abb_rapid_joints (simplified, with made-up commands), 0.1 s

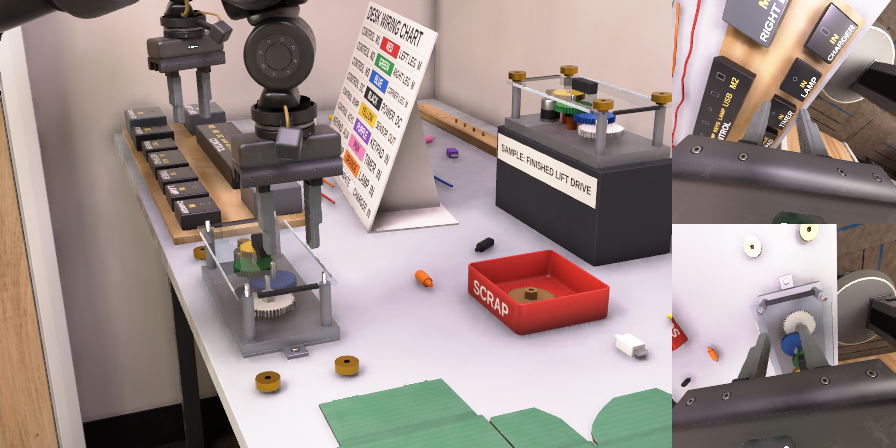R joints 116 44 -117 119 -73 12 -109, 465 -308 914, 0 0 -100, -100 -3 0, 38. L joints 119 29 -111 125 -70 17 -66, 434 192 954, 0 0 -100, -94 -33 0, 35. Torso joints 659. Base. Camera 251 -1207 1272, 27 90 -35, 95 -30 -3
T_ROB_R: MoveAbsJ [115.7,43.7,-117.4,118.6,-73.1,11.8,-109.4], v10, fine, tool0;
T_ROB_R: g_MoveTo 38.3;
T_ROB_L: MoveAbsJ [119.1,28.7,-111.0,125.5,-70.0,17.0,-65.8], v10, fine, tool0;
T_ROB_L: g_MoveTo 35.0;
Set_torso [658.6];
Set_base [0.0,0.0,0.0];

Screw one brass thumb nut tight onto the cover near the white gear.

T_ROB_R: MoveAbsJ [117.2,47.0,-120.7,115.0,-73.3,12.2,-116.9], v200, fine, tool0;
T_ROB_L: MoveAbsJ [119.3,28.7,-110.9,125.4,-70.1,17.2,-65.8], v10, fine, tool0;
Set_torso [657.2];
Set_base [0.1,0.0,0.0];
